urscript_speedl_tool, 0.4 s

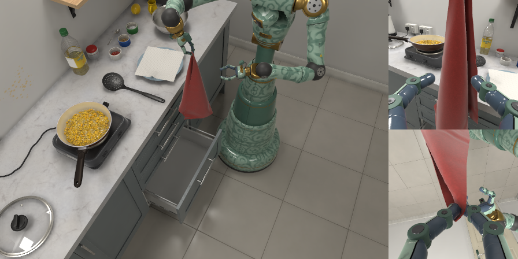R -42 902 933, 39 91 -11, 51 -11 85, 0, tips 0 1 96, 0 8 99. L 83 1011 927, -100 8 1, 1 0 100, 31, tips 0 21 96, 0 -21 96. Camera 2193, -3 84 54, 100 3 0

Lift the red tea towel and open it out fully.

speedl(in_tool([0.002, 0.001, -0.001, 0.00, 0.00, 0.00]), a=5) # right
rq_move(255) # right
set_thumb([0.000, 0.000, 0.000]) # right
set_index([0.000, 0.000, 0.000]) # right
speedl(in_tool([-0.034, 0.071, 0.085, 0.34, 0.10, -0.01]), a=5) # left
rq_move(165) # left
set_thumb([0.000, 0.010, 0.004]) # left
set_index([0.000, -0.016, 0.006]) # left
